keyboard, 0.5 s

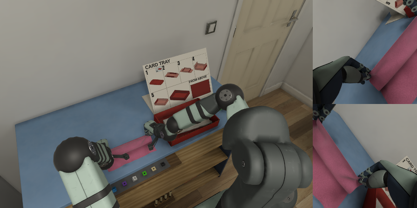R -40 832 621, -15 97 20, -58 -25 78, 0, tips 13 38 104, 20 42 106, 4 42 105, -11 38 102. L -230 835 525, -9 97 23, 36 24 -90, 0, tips 12 -39 104, 20 -43 106, 3 -40 105, -11 -38 102. Base. Camera 911, 0 71 71, 100 0 0

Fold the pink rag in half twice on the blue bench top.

R> a20 r17 w38 k7 l5 L> a21 r16 w36 k7 l3
